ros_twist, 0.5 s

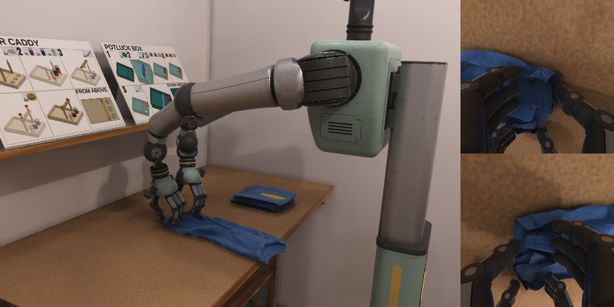R 595 -45 838, -14 14 -98, -99 -2 14, 38, tips 0 -29 145, 23 27 147, 0 27 147, -23 27 146. L 610 53 834, -14 -13 -98, 99 -2 -14, 42, tips 0 31 145, 23 -29 146, 0 -29 146, -23 -29 146. Base. Camera -178 1139 1363, 45 -86 -22, -88 -47 4

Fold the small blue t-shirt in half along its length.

right_twist: {linear: {x: 0.002, y: -0.001, z: -0.020}, angular: {x: 0.00, y: 0.01, z: 0.00}}
right_gripper: {position: 0.038}
right_thumb: {thumb_x: 0.000, thumb_y: 0.000, thumb_z: 0.000}
right_index: {index_x: 0.000, index_y: 0.000, index_z: 0.000}
right_middle: {middle_x: 0.000, middle_y: 0.000, middle_z: 0.000}
right_ring: {ring_x: 0.000, ring_y: 0.000, ring_z: 0.000}
left_twist: {linear: {x: 0.001, y: 0.001, z: -0.019}, angular: {x: 0.00, y: 0.00, z: 0.00}}
left_gripper: {position: 0.043}
left_thumb: {thumb_x: 0.000, thumb_y: 0.000, thumb_z: 0.000}
left_index: {index_x: 0.000, index_y: 0.000, index_z: 0.000}
left_middle: {middle_x: 0.000, middle_y: 0.000, middle_z: 0.000}
left_ring: {ring_x: 0.000, ring_y: 0.000, ring_z: 0.000}
cmd_vel: {linear: {x: 0.000, y: 0.000}, angular: {z: 0.000}}
